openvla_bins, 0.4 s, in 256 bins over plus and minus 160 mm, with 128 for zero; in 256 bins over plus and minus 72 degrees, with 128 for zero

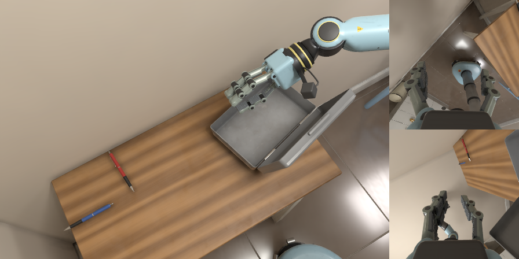R 91 -57 808, -79 58 20, 53 48 70, 32. L -224 441 589, 5 39 92, 27 -89 36, 104. Camera 982, -5 -39 -92

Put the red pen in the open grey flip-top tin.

118 116 122 110 134 150 78 128 128 128 128 128 128 255
